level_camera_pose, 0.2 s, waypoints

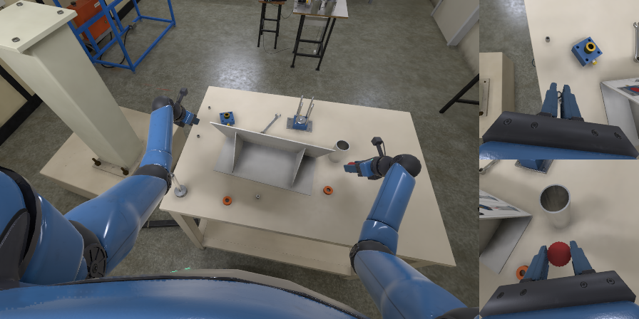R 452 758 451, -20 84 50, 93 2 36, 42. L -201 741 681, 31 83 47, 85 -1 -53, 12. Base. Head 11 57. Camera 833, 0 84 54, 100 0 0
R613690363480584550593502536042 L450685420531583547585499447012 B500500500 E500500

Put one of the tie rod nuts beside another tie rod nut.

R626687373490584554598500518033 L452684430525582551590500456000
